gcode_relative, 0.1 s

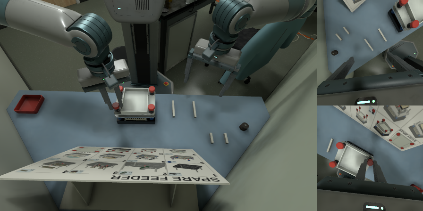R 609 -24 118, 0 0 -100, 38 -93 0, 24. L 521 296 128, 0 0 -100, -46 -89 0, 128. Base. Camera 921 121 578, -56 1 -83, -1 100 2

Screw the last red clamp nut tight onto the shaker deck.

T1 G91 G1 X0.0 Y0.0 Z0.0 A0.0 B0.0 C0.0 S0.0
